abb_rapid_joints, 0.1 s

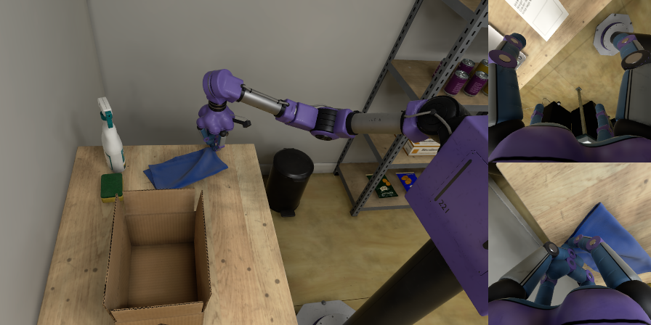R joints 30 42 78 96 -144 32, 579 -586 42, -1 1 -100, 96 28 0, 0, tips 0 22 144, 9 0 177, 0 -24 102, -11 0 178. L joints -1 137 118 -70 81 -93, 444 406 299, 0 0 -100, 0 -100 0, 195, tips 0 110 179, 110 0 179, 0 -110 179, -110 0 179. Camera 781 300 940, -24 -64 -73, -97 21 13
T_ROB_R: MoveAbsJ [30.0,42.2,77.6,95.8,-144.0,32.2], vmax, fine, tool0;
T_ROB_R: g_MoveTo 0.0;
T_ROB_R: Set_thumb [0.0,22.5,144.1];
T_ROB_R: Set_index [9.0,0.2,177.3];
T_ROB_R: Set_middle [0.0,-24.5,102.2];
T_ROB_R: Set_ring [-10.8,-0.3,178.5];
T_ROB_L: MoveAbsJ [-1.5,137.2,117.8,-70.1,81.3,-93.3], vmax, fine, tool0;
T_ROB_L: g_MoveTo 195.4;
T_ROB_L: Set_thumb [0.0,109.8,178.8];
T_ROB_L: Set_index [109.9,0.0,178.8];
T_ROB_L: Set_middle [0.0,-109.9,178.8];
T_ROB_L: Set_ring [-109.9,0.0,178.8];

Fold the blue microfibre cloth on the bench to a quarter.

T_ROB_R: MoveAbsJ [29.4,42.1,77.0,93.0,-140.9,28.6], vmax, fine, tool0;
T_ROB_R: g_MoveTo 0.3;
T_ROB_R: Set_thumb [0.0,28.5,137.7];
T_ROB_R: Set_index [5.8,0.2,176.0];
T_ROB_R: Set_middle [0.0,-24.7,109.7];
T_ROB_R: Set_ring [-5.2,-0.3,175.9];
